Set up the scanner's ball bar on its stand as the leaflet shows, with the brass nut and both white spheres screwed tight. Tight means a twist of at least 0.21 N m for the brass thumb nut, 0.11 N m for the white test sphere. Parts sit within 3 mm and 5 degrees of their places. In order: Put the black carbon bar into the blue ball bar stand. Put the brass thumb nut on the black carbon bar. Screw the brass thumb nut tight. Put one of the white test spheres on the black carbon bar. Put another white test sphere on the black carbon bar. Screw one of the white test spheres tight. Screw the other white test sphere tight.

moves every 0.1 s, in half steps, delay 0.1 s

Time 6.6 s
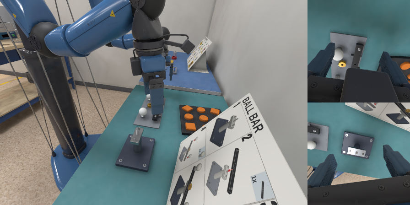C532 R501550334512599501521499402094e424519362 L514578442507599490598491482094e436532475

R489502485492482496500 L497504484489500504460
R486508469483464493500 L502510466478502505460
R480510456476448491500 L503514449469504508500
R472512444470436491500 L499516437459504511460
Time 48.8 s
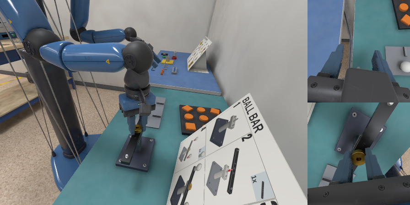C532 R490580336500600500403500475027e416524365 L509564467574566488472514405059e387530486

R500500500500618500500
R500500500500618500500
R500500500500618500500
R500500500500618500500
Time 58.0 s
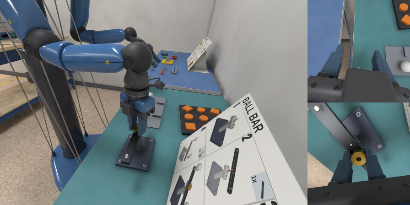C532 R490581336500600500565500424029e415525366 L510564467574566488472514405059e387530486

R500498500500618500500
R500498500500610500510
R500498500500568500509
hold
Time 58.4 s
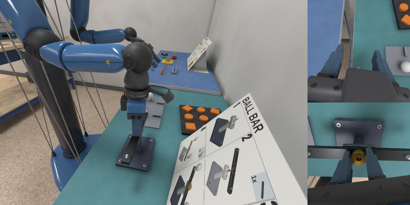C532 R490581336500600500488500401029e416525366 L510564467574566488472514405059e387530486

hold
R500500500500500500500
hold
hold
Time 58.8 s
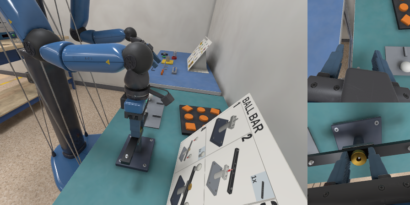C532 R490581336500600500484500401038e416524366 L510564467574566488472514405059e387530486

hold
R498500501500450500500
R498498501500400500500
R500498500500384500500
R500500500500384500500
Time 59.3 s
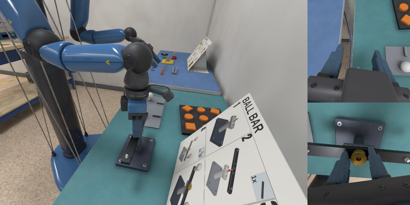C532 R490580336500600500532500405038e416525366 L510564467574566488472514405059e387530486

R500500500500382500500
R500500500500382500500
R500498500500382500500
R498500501500382500500
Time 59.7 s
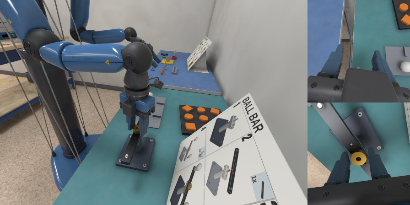C532 R490581336501600500594499466038e415525366 L510564467574566488472514405059e387530486

R498500501500384500500
R500500500501384502500
R500498500501382502500
R500498500500382500500
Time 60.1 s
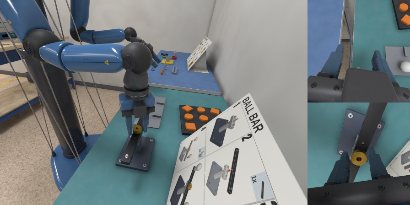C532 R490581336500600500585500552038e416524365 L509564467574566488472514405059e387530486

R500500500500384500500
R500500500500382500500
R500498500500382500500
R498500501500392500492
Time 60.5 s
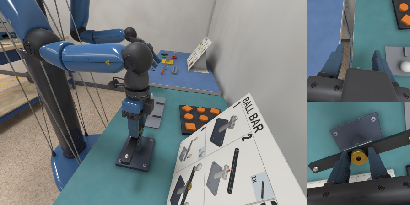C532 R490580336500600500512500599038e416524365 L510564467574566488472514405059e387530486

R500500500500432500500
R500500500500476500492
hold
R498500501500500500492
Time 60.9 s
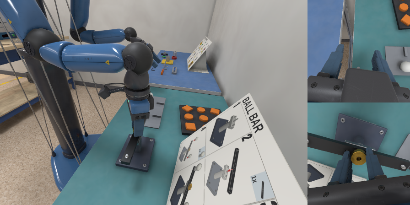C532 R490581336500600500471500596030e416524365 L510564467574566488472514405059e387530486

hold
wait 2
R500500500500502500492
hold
hold
